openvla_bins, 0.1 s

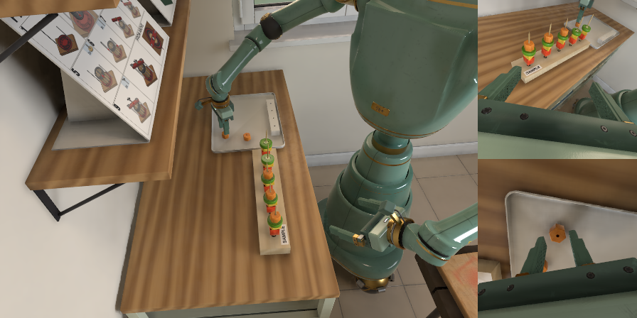R -59 -123 1384, 6 69 72, -43 -63 65, 38. L 279 144 874, -58 -13 81, 73 -52 44, 110. Camera 1719, -6 -69 -72

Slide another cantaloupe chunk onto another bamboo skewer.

129 131 130 128 128 128 87 128 128 128 128 128 128 255
